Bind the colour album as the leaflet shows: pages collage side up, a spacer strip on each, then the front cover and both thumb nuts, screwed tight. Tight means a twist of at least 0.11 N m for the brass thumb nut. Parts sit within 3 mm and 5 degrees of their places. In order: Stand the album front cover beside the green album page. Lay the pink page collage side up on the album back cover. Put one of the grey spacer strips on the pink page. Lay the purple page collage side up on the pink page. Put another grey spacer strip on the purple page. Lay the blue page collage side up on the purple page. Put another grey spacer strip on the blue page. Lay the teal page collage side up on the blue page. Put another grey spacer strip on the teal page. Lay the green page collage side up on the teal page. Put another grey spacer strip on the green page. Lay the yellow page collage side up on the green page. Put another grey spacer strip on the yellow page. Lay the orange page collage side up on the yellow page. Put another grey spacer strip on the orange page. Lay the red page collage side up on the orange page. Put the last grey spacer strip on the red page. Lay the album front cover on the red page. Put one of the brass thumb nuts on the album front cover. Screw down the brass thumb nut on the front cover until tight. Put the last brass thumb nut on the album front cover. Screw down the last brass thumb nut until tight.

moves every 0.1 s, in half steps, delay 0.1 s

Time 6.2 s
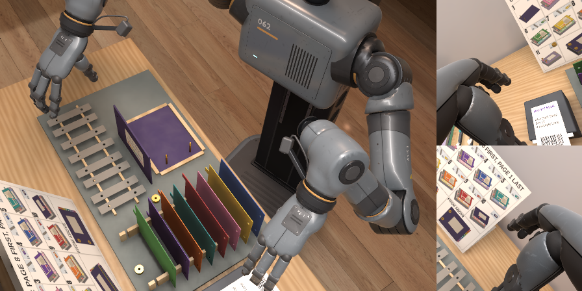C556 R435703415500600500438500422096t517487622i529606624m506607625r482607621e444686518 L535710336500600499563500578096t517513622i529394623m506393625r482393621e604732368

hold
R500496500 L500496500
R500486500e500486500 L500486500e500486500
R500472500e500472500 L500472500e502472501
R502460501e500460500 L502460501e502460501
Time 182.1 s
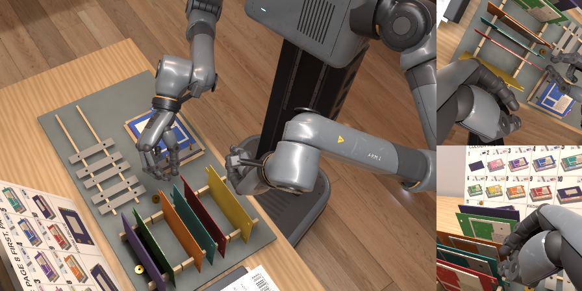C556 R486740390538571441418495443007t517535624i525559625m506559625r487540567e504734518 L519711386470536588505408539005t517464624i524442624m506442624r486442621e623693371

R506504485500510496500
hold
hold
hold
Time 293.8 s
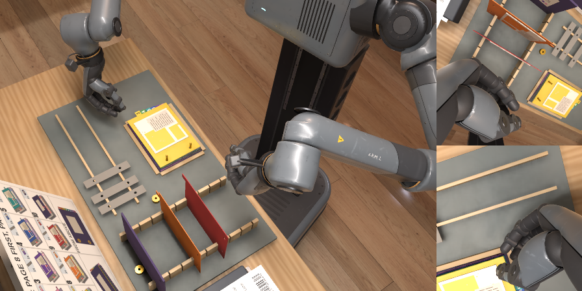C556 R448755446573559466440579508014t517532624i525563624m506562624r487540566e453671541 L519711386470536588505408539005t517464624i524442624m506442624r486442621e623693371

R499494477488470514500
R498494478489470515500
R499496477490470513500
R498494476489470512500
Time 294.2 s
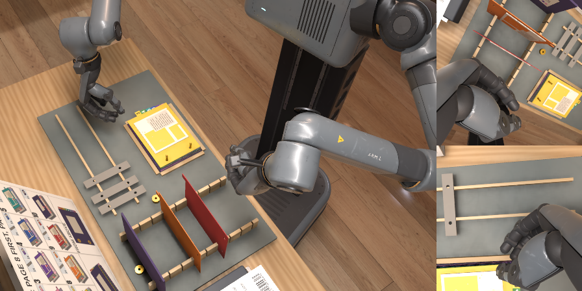C556 R448754442573565478432572487014t517532624i525563624m506562624r487540566e452674539 L519711386470536588505408539005t517464624i524442624m506442624r486442621e623693371

R498494478488470514500
R498492478488470514500
R499492477489470512500
R499494477489470512500
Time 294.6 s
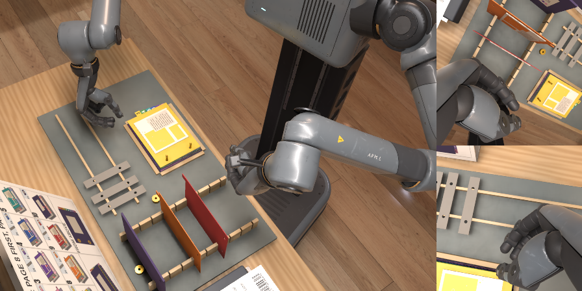C556 R448753437570570489431564465014t517532624i525563624m506562624r487540566e451677536 L519711386470536588505408539005t517464624i524442624m506442624r486442621e623693371

R499494477489470515500
R499494477489470515500
R499494477488470514500
R498496478488470514500e494502485
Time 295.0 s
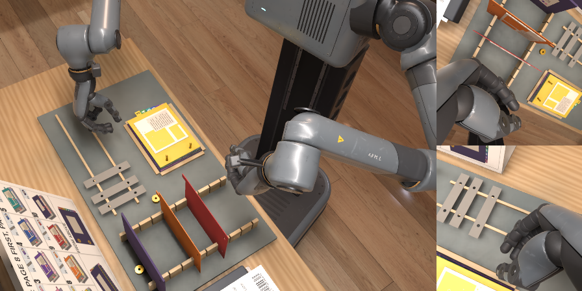C556 R447752433565576498435555447014t517532624i525563624m506562624r487540566e451679534 L519711386470536588505408539005t517464624i524442624m506442624r486442621e623693371

R500496479489470512500
R500500479489468512500
R500504479489468512500
R500508479489470515500
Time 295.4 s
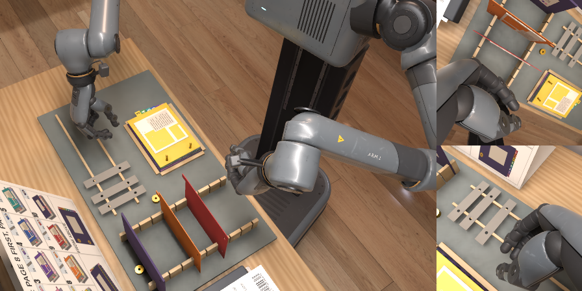C556 R447752428556583506447542426014t517532624i525563624m506562624r487540566e450681530 L519711386470536588505408539005t517464624i524442624m506442624r486442621e623693371

R500508479489470515500
R498508478488470514500
R498508478489470512500
R500508479489470512500
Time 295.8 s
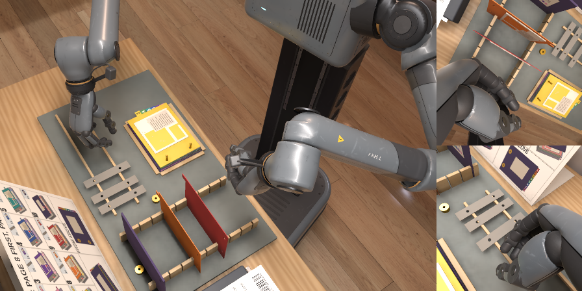C556 R446753424546588511460532414014t517532624i525563624m506562624r487540566e449683527 L519711386470536588505408539005t517464624i524442624m506442624r486442621e623693371

R500508479488470514500
R502508480488470514500
R502508480488470514500
R500508479490470513500
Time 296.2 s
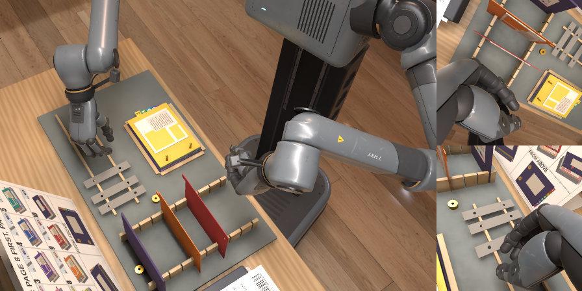C556 R446756419533593512481519404014t517532624i525563624m506562624r487540566e449687523 L519711386470536588505408539005t517464624i524442624m506442624r486442621e623693371

R500510479490470513500
R500510479488470514500
R500508479488470514500
R501508482489470512500
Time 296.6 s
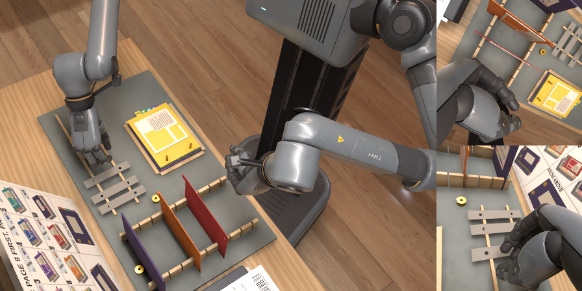C556 R446758415523597511499511401014t517532624i525563624m506562624r487540566e449689520 L519711386470536588505408539005t517464624i524442624m506442624r486442621e623693371

R501508482489470512500
R502508480488468514500
R500508479489470515500
R501508482490470513500
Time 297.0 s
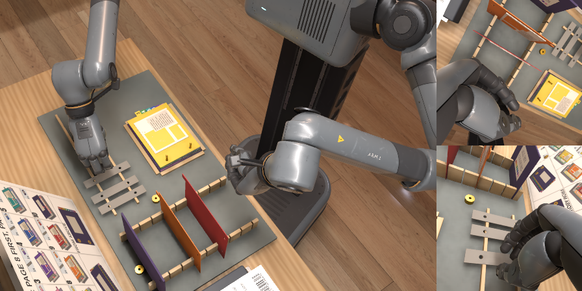C556 R445760411511599506522504402014t517532624i525563624m506562624r487540566e449691516 L519711386470536588505408539005t517464624i524442624m506442624r486442621e623693371

R499508486490472513500
R501504489492480509500
R499502493495488504500
R499502497
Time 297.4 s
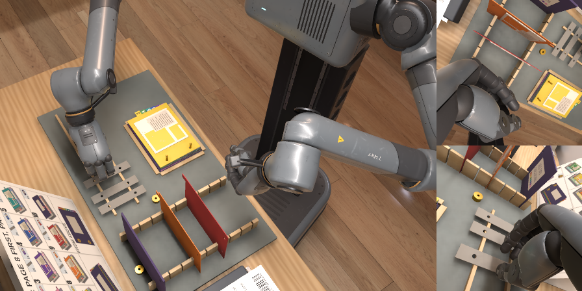C556 R445761407501600501540500408014t517532624i525563624m506562624r487540566e449692513 L519711386470536588505408539005t517464624i524442624m506442624r486442621e623693371

R500500500499498502500
hold
R500500500500500500500
hold
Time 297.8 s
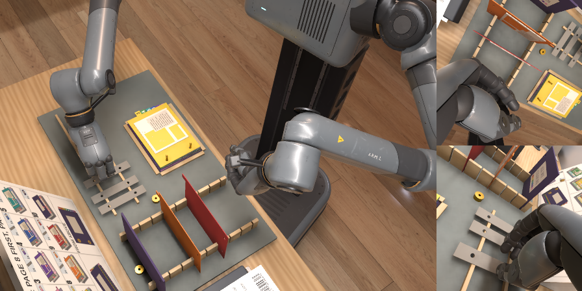C556 R445762407500600500543500410014t517532624i525563624m506562624r487540566e449692512 L519711386470536588505408539005t517464624i524442624m506442624r486442621e623693371

hold
Rt500495501i501506502m500497498
Rt500482502i502520503m500486486
Rt500467501i503532501m500481468
Rt500466498i503533497m500489461
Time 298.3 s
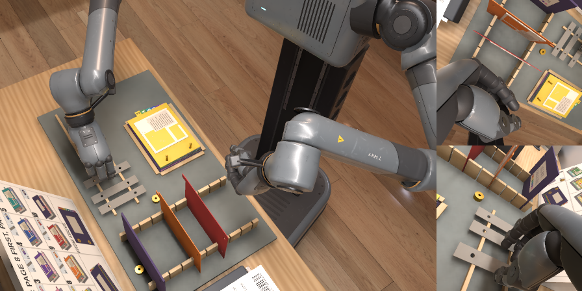C556 R445762407500600500543500410027t517521625i526577627m506551614r487540566e449692512 L519711386470536588505408539005t517464624i524442624m506442624r486442621e623693371

Rt500473496i502522496m500498470
Rm500500484
Rm500499493
hold
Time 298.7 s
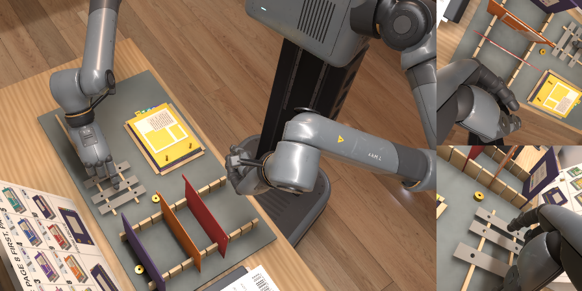C556 R445762407500600500543500409070t517488622i529605624m506544576r487540566e449692512 L519711386470536588505408539005t517464624i524442624m506442624r486442621e623693371

Rm500500499
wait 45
R500502500t500511502i499490502
R500504500t500516501i498484501
R500508500t500516497i498485498
R500510500t500511492i499489492
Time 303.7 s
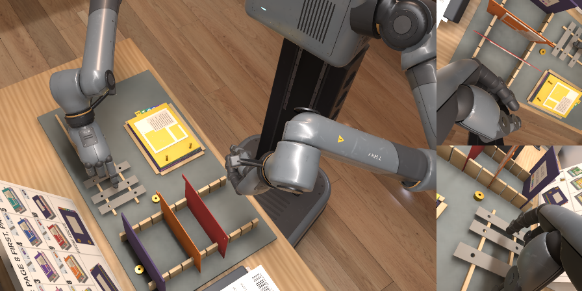C556 R445762407500600500543500410051t517500623i528592625m506544575r487540566e449693512 L519711386470536588505408539005t517464624i524442624m506442624r486442621e623693371

R501510498t500511485i499489485
R503510499t500511488i499490488
R500512500t500511493i499490493
R500514500t500510498i499490498
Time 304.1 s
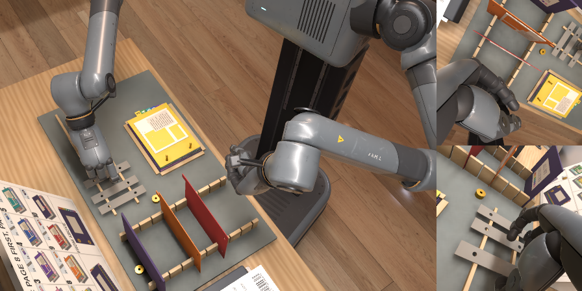C556 R445764407500600500543500410030t517514610i527578611m506544575r487540566e450694511 L519711386470536588505408539005t517464624i524442624m506442624r486442621e623693371

R500514500t501503499i500497499
R500514500t500500499i500498499
R500516500t500501500i500498500
R500516500t500502500
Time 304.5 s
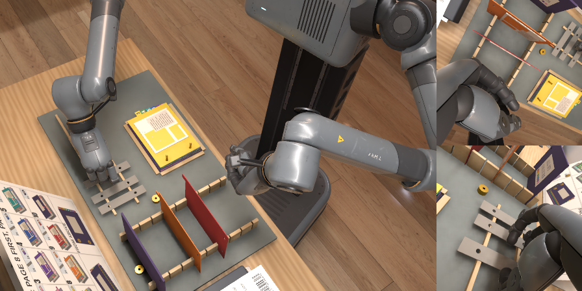C556 R445768407500600500542500409019t517521608i526570609m506544575r487540566e450695510 L519711386470536588505408539005t517464624i524442624m506442624r486442621e623693371

R500514500t500500499i500499500
R499510502t501505498i500495498m500500498r500500499
R499508502t500501500i500499500m500501500r500500501
R500508500t500502500i500498500m500500499r500501500
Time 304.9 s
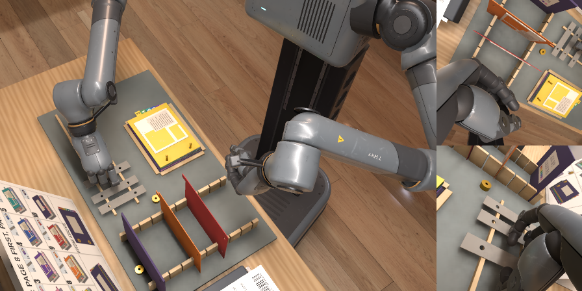C556 R445771407500600500543500409014t518524607i526566608m506544574r487540566e451697510 L519711386470536588505408539005t517464624i524442624m506442624r486442621e623693371

Rt499500501i500502501m500500501r500500501
R501504498
hold
Ri500501500
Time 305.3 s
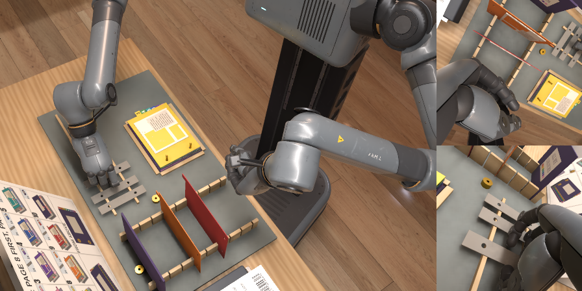C556 R445772407500600500543500409014t517525608i526567609m506544575r487540567e451697510 L519711386470536588505408539005t517464624i524442624m506442624r486442621e623693371

hold
hold
Rt500505500i499495500
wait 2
Ri499495500
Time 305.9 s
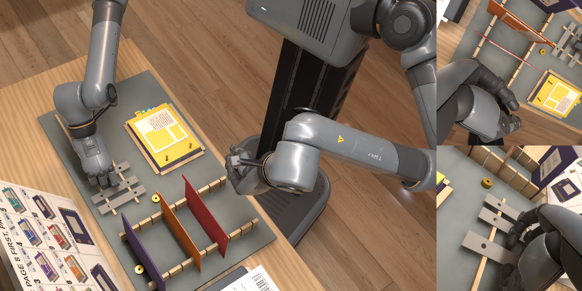C556 R445772406500600500543500409008t517529608i525564609m506544575r487540567e451697510 L519711386470536588505408539005t517464624i524442624m506442624r486442621e623693371

Rt500501500i499495500
Rt501498499i500499499
Rt501502498i500498498m500500498r500500498
Rm500500497r500500497
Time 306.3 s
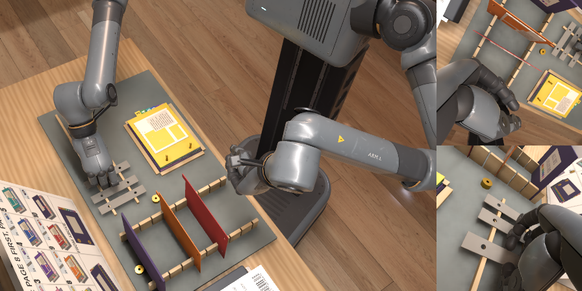C556 R445772407500600500543500409008t517528607i525561609m506544575r487540567e451697510 L519711386470536588505408539005t517464624i524442624m506442624r486442621e623693371

Rt500504499i499496499m500500497
Rt500504499m500500497r500500497
Rt500505499m500500497
Rt501506498i500494498m500500497r500501498
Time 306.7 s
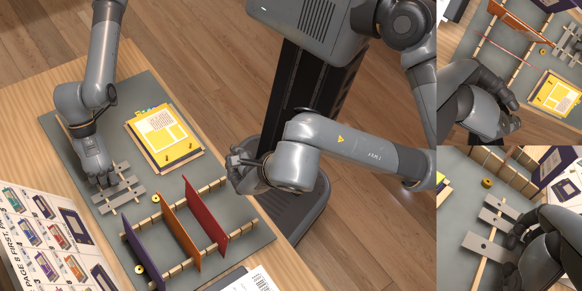C556 R445772407500600500542500409007t517529607i525561609m506544571r487540564e451697510 L519711386470536588505408539005t517464624i524442624m506442624r486442621e623693371

Rt501507497r500501498
Rt501508497i500493497m500500498r500501498
hold
Rt501509497i499492496m500500498r500501498
R500500500
R500498500t501510496i499490495m500500498r500501498
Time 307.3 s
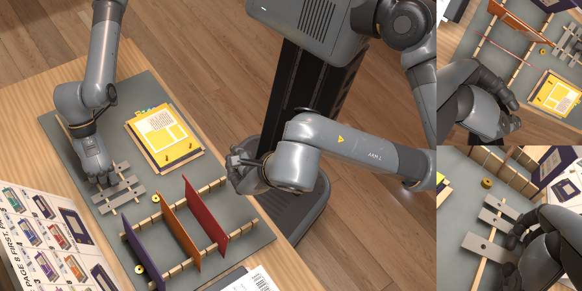C556 R445772407500600500542500409007t517529608i525561609m506544567r487542560e451697510 L519711386470536588505408539005t517464624i524442624m506442624r486442621e623693371

hold
R500496500t502512495i499489494m500501498r500500498
R500494500
R500492500
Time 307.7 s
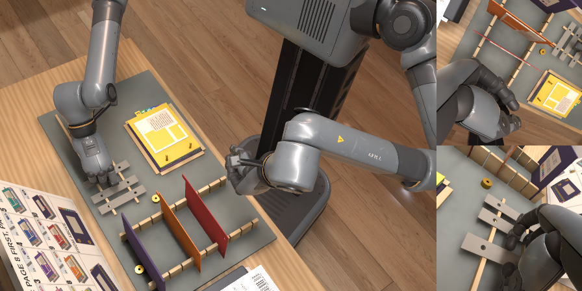C556 R445771407500600500543500409007t517529608i525561609m506544565r487542558e451697510 L519711386470536588505408539005t517464624i524442624m506442624r486442621e623693371

R500490500
R500490500
R499488502
R499490502
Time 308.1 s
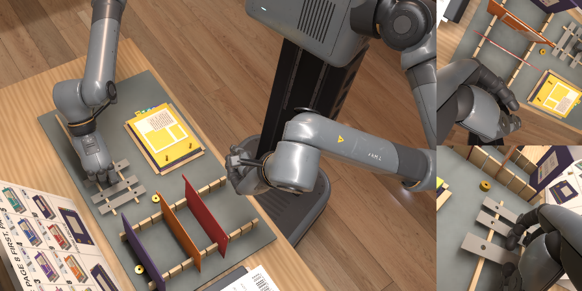C556 R445769407500600500543500410007t517529608i525561609m506545564r487542557e451696510 L519711386470536588505408539005t517464624i524442624m506442624r486442621e623693371

R500492500
hold
R500498500
hold
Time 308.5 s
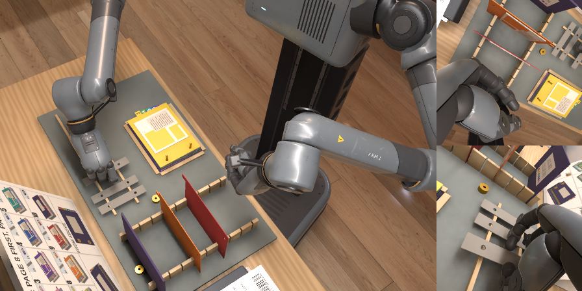C556 R445768407500600500543500409007t517529608i525561609m506545564r487542557e450695511 L519711386470536588505408539005t517464624i524442624m506442624r486442621e623693371

hold
R500498500
R500494500
R502486501
R503478502
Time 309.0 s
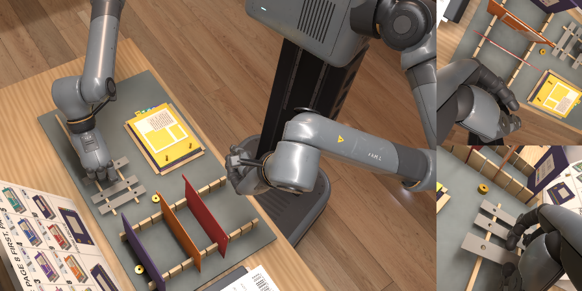C556 R445767407500600500543500409007t517529608i525561609m506545564r487542557e450695511 L519711386470536588505408539005t517464624i524442624m506442624r486442621e623693371

R506472506
R513466510e491478516
R531466515
R547472518
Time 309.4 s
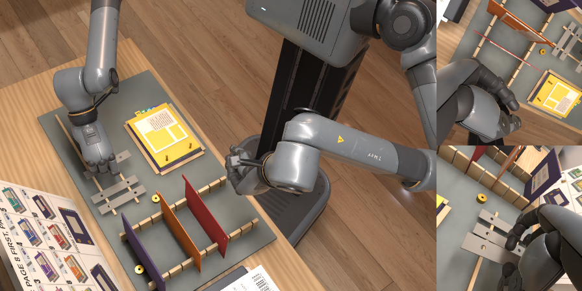C556 R448760409500600500543500409007t517529608i525561609m506545564r487542557e449691515 L519711386470536588505408539005t517464624i524442624m506442624r486442621e623693371

R566484521500502500500
R577494526
R584500527501502498500
R585500525
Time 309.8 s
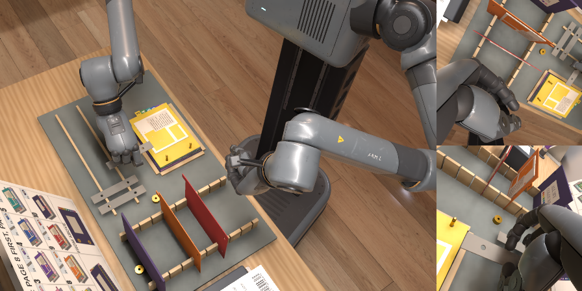C556 R464757414500600500541500409007t517529608i525561609m506545564r487542557e450690522 L519711386470536588505408539005t517464624i524442624m506442624r486442621e623693371

R585500525500502500500
R584502527500504500500
R574506524
R560510520
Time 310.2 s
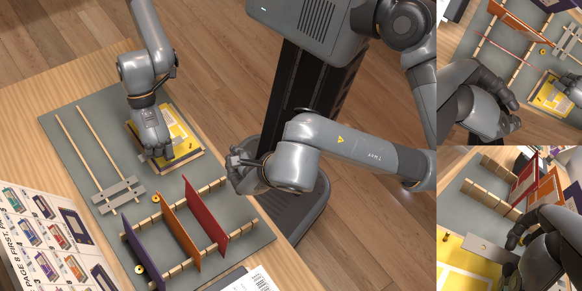C556 R480758419500600500539500408007t517529608i525561609m506545564r487542557e453693526 L519711386470536588505408539005t517464624i524442624m506442624r486442621e623693371

R540514514
R524516511
R512514507
R509510505
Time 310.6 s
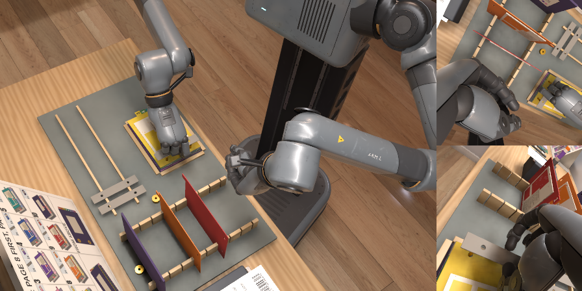C556 R488761422500600500539500408007t517529608i525561609m506545564r487542557e456697528 L519711386470536588505408539005t517464624i524442624m506442624r486442621e623693371

R503504502
hold
hold
R500502500
R500506500
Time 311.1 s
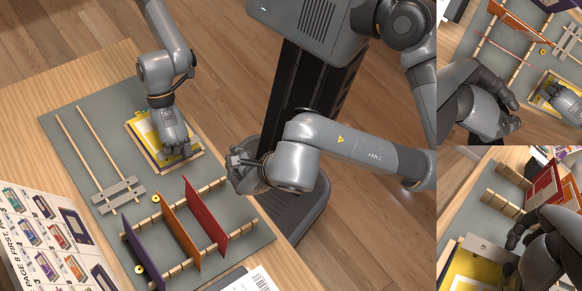C556 R488762422500600500539500408007t517529608i525561609m506545564r487542557e457698529 L519711386470536588505408539005t517464624i524442624m506442624r486442621e623693371

R500506500500498500500
R500506500
hold
hold
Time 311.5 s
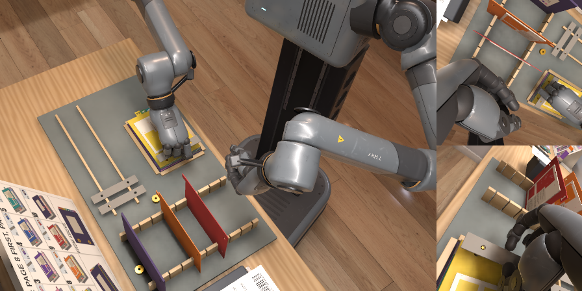C556 R489763422500600500540500408007t517529608i525561609m506545564r487542557e457698528 L519711386470536588505408539005t517464624i524442624m506442624r486442621e623693371

hold
R500500500
R500502500
R500504500
R500506500
R500506500
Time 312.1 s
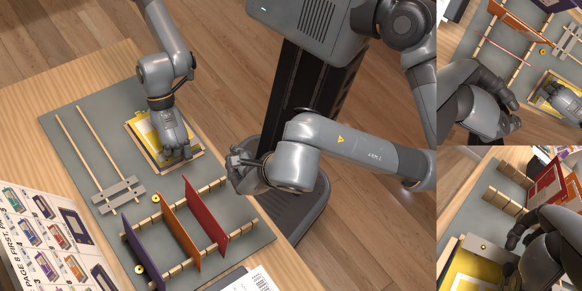C556 R489764422500600500540500408007t517529608i525561609m506545564r487542557e457699528 L519711386470536588505408539005t517464624i524442624m506442624r486442621e623693371

R500504500
R502504501
hold
R499502502
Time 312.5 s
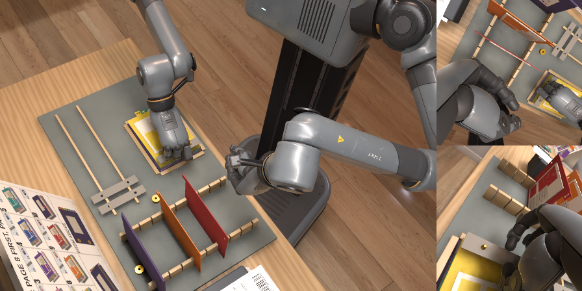C556 R489765422500600500540500408007t517529608i525561609m506545564r487542557e457699528 L519711386470536588505408539005t517464624i524442624m506442624r486442621e623693371

hold
R500500500
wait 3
Rt501507498i499493497
Rt500501500i500499500
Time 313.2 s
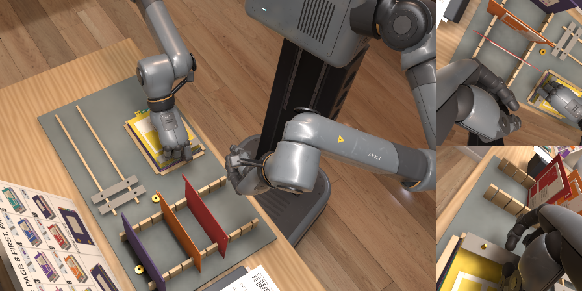C556 R489765422500600500540500408007t517529608i525561609m506545564r487542557e457699528 L519711386470536588505408539005t517464624i524442624m506442624r486442621e623693371

Rt500499500i500501500
Rt500498500i500502500
Rt500497500i500503500
Rt501494500i501507500m500499504r500499504
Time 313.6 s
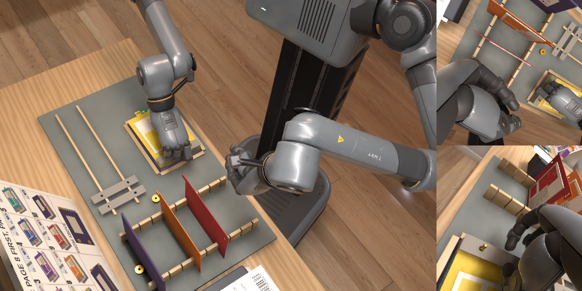C556 R489765422500600500540500408008t517528608i525562609m506545564r487542557e457699528 L519711386470536588505408539005t517464624i524442624m506442624r486442621e623693371

Ri501507500m500499507r500498506
Rm500499507r500498506
Rt500499500m500500506r500499505
Rm500500504r500500504
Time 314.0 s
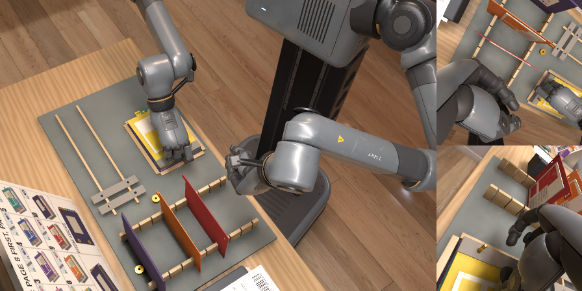C556 R489765422500600500540500408017t517523608i526569609m506544571r487540563e457699528 L519711386470536588505408539005t517464624i524442624m506442624r486442621e623693371

hold
hold
Rm500500501
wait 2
R500490500
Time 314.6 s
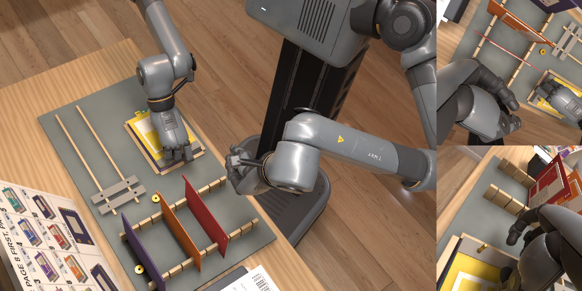C556 R489765422500600500540500408017t517523608i526570609m506544575r487540566e457699528 L519711386470536588505408539005t517464624i524442624m506442624r486442621e623693371

R500478500
R500466500
R501460498
R500464500
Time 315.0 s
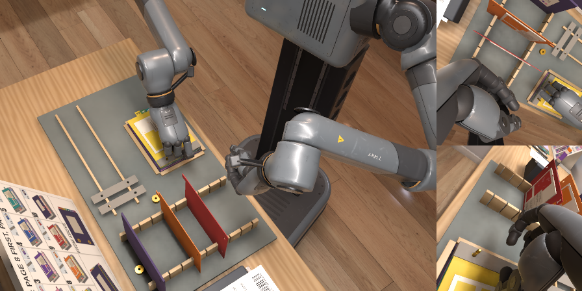C556 R489758422500600500540500408017t517523608i526570609m506544575r487540566e456697529 L519711386470536588505408539005t517464624i524442624m506442624r486442621e623693371

R499474502
R499486502
hold
hold
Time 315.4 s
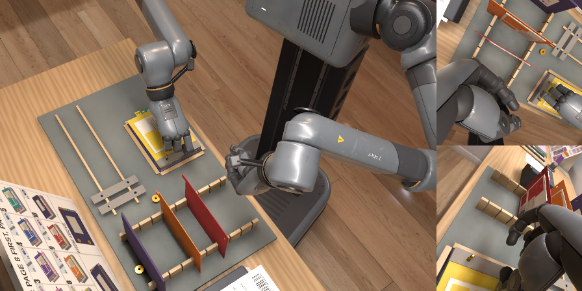C556 R489755422500600500540500408017t517523608i526570609m506544575r487540566e455695529 L519711386470536588505408539005t517464624i524442624m506442624r486442621e623693371

hold
Rt500500501i500501502
Rt500495507i501509509m500501511
Rt499482514i502522515m500514533
Rt500473513i502529511m500544545
Rt500473506i502522504m500557535
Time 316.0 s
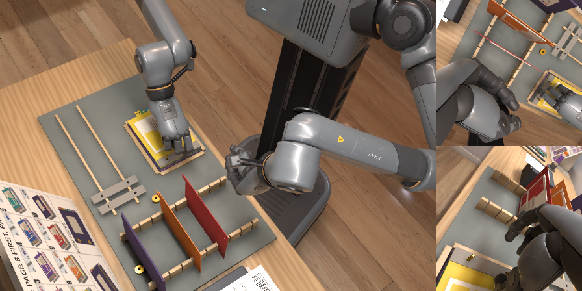C556 R488755422500600500540500408054t517505622i528593625m506559611r487540566e455695529 L519711386470536588505408539005t517464624i524442624m506442624r486442621e623693371

Ri501510500m500542514
Ri501505499m500523501
Rt500496499m500510499
hold
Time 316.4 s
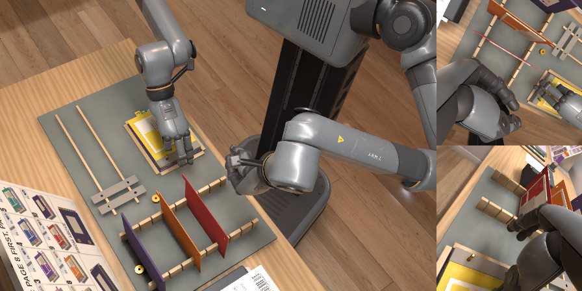C556 R489755422500600500540500408096t517489622i529605624m506605625r487540566e455695529 L519711386470536588505408539005t517464624i524442624m506442624r486442621e623693371

hold
R499498497498502496500t500507501i500499500m500498500
R498496495497508494500t500514502i499493501m500492500
R493492492495514488500t500517501i499489501m500488500
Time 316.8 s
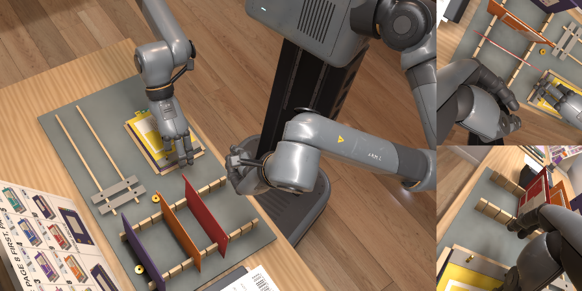C556 R488754421503600499538498407092t517495623i529603624m506603624r487540566e455695529 L519711386470536588505408539005t517464624i524442624m506442624r486442621e623693371

R489488487492518482500t500513500i499486500m500488500
R488488484490522476500t500512500i499488500m500488500
R488490484490524476500t500513500i499488500m500488500
R487490483490524476500t500516500i499487500m500488500
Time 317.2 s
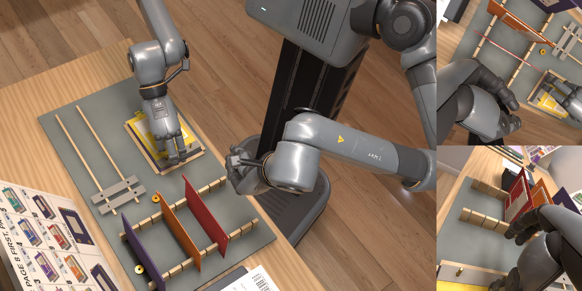C556 R487752418518598491522487403058t517512624i527586625m506587624r487540566e457696532 L519711386470536588505408539005t517464624i524442624m506442624r486442621e623693371

R488490484490524476500t500513500i499488500m500488500
R488488484489524478500t500509500i499488500m500488500
R487488486489526478500t500508500i499488500m500488500
R487488486492524477500t500508500i499488500m500488500
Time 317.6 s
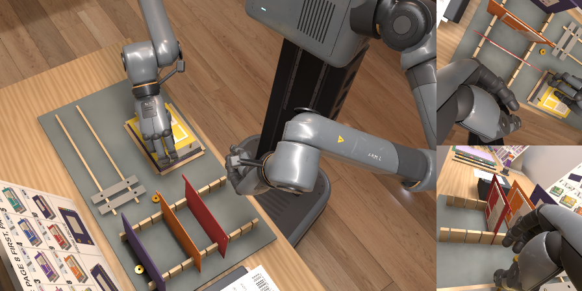C556 R484749414532593479500478402028t517526624i526570625m506572625r487540566e461699536 L519711386470536588505408539005t517464624i524442624m506442624r486442621e623693371

R489490487492524477500t500502500i499494500m500493500
R490490485490524476500t500502500i500496500m500495500
R490492485489524478500t500502499i500498499m500499499
R490490485489524478500t501511497i499494498m500495498r500500498
